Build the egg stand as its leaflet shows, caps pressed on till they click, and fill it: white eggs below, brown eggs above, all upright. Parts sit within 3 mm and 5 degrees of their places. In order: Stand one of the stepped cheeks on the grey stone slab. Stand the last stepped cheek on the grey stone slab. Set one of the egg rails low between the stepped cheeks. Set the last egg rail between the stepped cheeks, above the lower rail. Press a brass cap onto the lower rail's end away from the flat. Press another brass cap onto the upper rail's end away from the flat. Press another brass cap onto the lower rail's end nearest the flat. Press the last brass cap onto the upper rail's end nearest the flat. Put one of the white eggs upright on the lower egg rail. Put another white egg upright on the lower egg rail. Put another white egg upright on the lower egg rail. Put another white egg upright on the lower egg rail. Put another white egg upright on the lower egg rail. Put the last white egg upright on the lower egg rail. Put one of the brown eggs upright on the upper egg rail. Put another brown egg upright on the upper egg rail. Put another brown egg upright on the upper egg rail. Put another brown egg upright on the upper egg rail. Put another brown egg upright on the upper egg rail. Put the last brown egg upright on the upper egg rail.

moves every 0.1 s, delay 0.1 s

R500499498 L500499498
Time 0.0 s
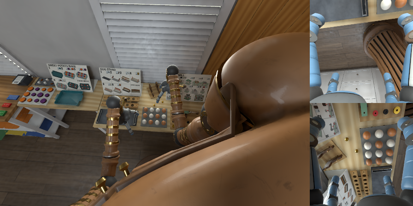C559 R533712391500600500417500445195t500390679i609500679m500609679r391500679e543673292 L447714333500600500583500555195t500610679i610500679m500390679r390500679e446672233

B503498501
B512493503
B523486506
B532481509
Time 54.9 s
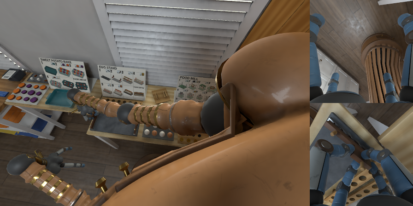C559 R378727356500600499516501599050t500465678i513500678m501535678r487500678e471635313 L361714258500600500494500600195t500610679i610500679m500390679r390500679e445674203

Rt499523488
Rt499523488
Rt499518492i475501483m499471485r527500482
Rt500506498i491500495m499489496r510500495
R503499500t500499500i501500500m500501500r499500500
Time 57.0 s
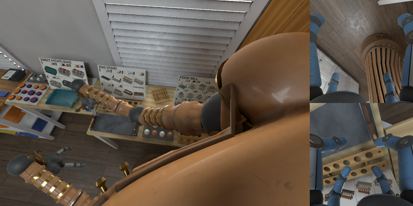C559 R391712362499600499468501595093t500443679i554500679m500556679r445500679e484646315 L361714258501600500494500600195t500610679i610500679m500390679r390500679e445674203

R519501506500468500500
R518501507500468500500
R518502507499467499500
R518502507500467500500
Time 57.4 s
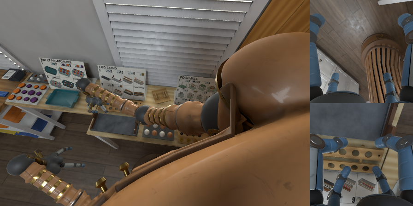C559 R399713365500600499426501567090t500445679i554500679m500555679r445500679e491650317 L361714258501600500494500600195t500610679i610500679m500390679r390500679e445674203

R518503507500468500500
R518504506500468500500
R518504506500468500500
R519504506500468500500
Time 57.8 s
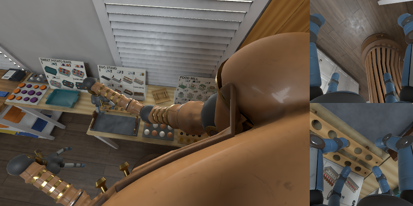C559 R407715368500600499403500523090t500445679i554500679m500555679r445500679e498653319 L361714258501600500494500600195t500610679i610500679m500390679r390500679e445674203

R519505506500468500500
R518505507500468500500
R518506507500468500500
R519509507500468500500
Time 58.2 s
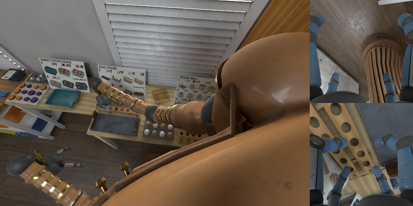C559 R414717371500600500404500473090t500445679i554500679m500555679r445500679e505655321 L361714258501600500494500600195t500610679i610500679m500390679r390500679e444674203

R521517508500473500500
R523523509500482501500
R519525506500490501500
R511523502
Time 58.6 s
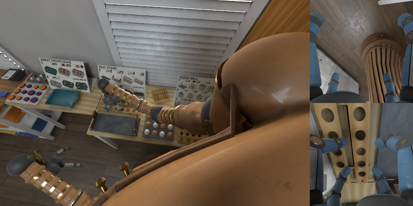C559 R423726374500600499419499441090t500445679i554500679m500555679r445500679e512658321 L361714258501600500494500600195t500610679i610500679m500390679r390500679e444674203

R504514501
hold
R501500499
hold
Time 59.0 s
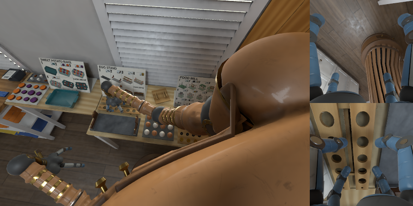C559 R424731375500600500420500440090t500445679i554500679m500555679r445500679e514659320 L361714258500600500494500600195t500610679i610500679m500390679r390500679e444674203

hold
hold
R501506499
R501514498
R501516498
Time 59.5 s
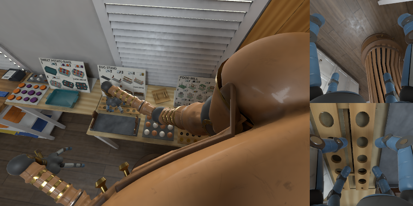C559 R424732375500600500420500440090t500445679i554500679m500555679r445500679e514659320 L361714258500600500494500600195t500610679i610500679m500390679r390500679e444674203

R501515500500500500500
R501513500
R502510499
R502504499
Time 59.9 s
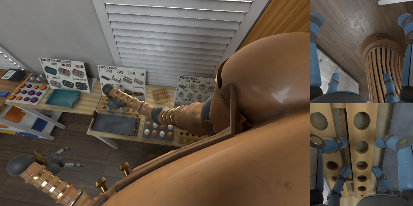C559 R424739374500600499420500440090t500445679i554500679m500555679r445500679e513659320 L361714258500600500494500600195t500610679i610500679m500390679r390500679e444674203

hold
hold
Rt500506500i494500500m500494500r505499500
Rt500511500i488500500m500488500r511499500
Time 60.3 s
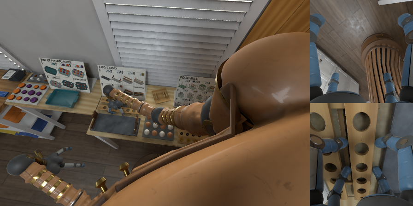C559 R424741374500600500420500440090t500445679i554500679m500555679r446501679e513659320 L361714258500600500494500600195t500610679i610500679m500390679r390500679e444674203

Rt500512500i488500500m500487500r512500500
Rt500501499i498500499m500498499r503500500
Rt500504498i494498497m498494497r504501498
Rt500508496i488497495m497488495r509502496
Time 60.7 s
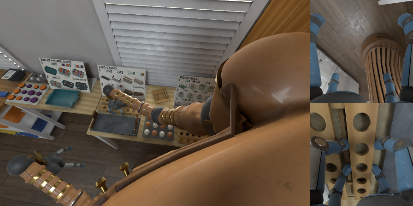C559 R425740374500600500420500440078t500451679i549502680m502549680r452499679e513659319 L361714258500600500494500600195t500610679i610500679m500390679r390500679e444674203

Rt500511496i484497495m497485495r513502495
Rr513503496
R501493499i486495496
R501484499r512505496
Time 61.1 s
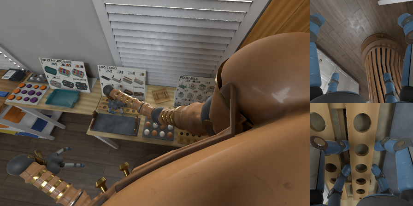C559 R425740374500600500420500440074t500453678i547503678m502546678r453498678e513659319 L361714258500600500494500600195t500610679i610500679m500390679r390500679e444674203

R500473497i486493495
R500463493
R499458486
R498458478i486492495m495488496r512506496
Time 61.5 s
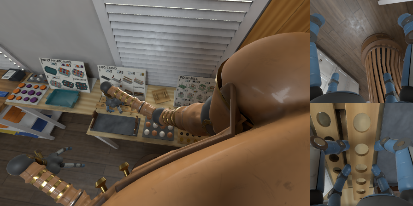C559 R424727372499600500420500440074t500453678i547502678m502546678r453498678e514660319 L361714258501600500494500600195t500610679i610500679m500390679r390500679e444674203

R497463470
R496471462
R496479456
R495487452i486491495m494488496r512507496
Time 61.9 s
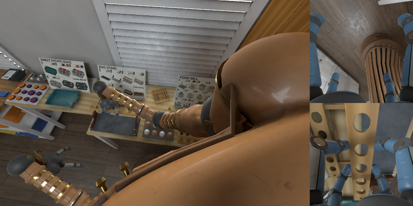C559 R422713358499600500420500440074t500453678i547502678m502546678r453498678e515662314 L361714258501600500494500600195t500610679i610500679m500390679r390500679e444674203

R496496451
R496505451
R498515458i486490495
R499525469
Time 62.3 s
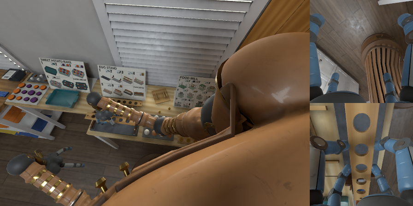C559 R420713337500600500420500440074t500453678i547502678m502546678r453498678e516666306 L361714258500600500494500600195t500610679i610500679m500390679r390500679e444674204

R499528480499500500500
R501524491m493488496r512508496
R502515498
R502506499
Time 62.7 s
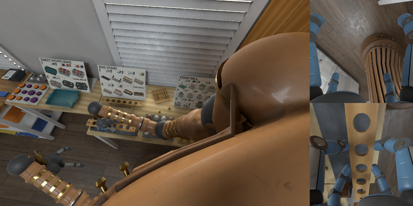C559 R419724330501600499420500440074t500453678i547502678m502546678r453498678e518667301 L361714258500600500494500600195t500610679i610500679m500390679r390500679e444674204

hold
Rm492488496
R501498500
R502499500
R503501500500499500500
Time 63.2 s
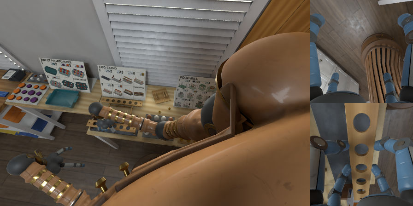C559 R419725329500600499420500440074t500453678i547502678m502546678r453498678e518668301 L361714258500600500494500600195t500610679i610500679m500390679r390500679e444674204

Rm491488496r512509496
R502500499
R502502499
R502506499
